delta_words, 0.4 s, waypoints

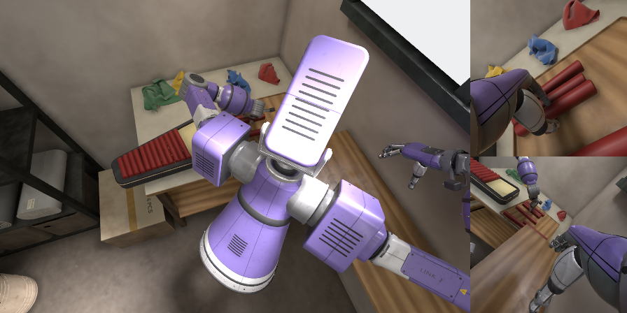R 500 634 325, 0 100 0, -43 0 90, 96, tips 15 -12 123, 21 106 124, 4 106 125, -13 107 122. L 79 963 797, 1 100 0, 30 0 -95, 17, tips 15 -24 124, 15 -70 125, 7 -43 74, -10 -40 66. Base. Camera 1006, 0 86 51, 100 0 0

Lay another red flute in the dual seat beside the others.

R right 0 L right 3 down 4 near 13 tipaway 0 open 1t500500500i500501500m500500499r500500499 B500500500
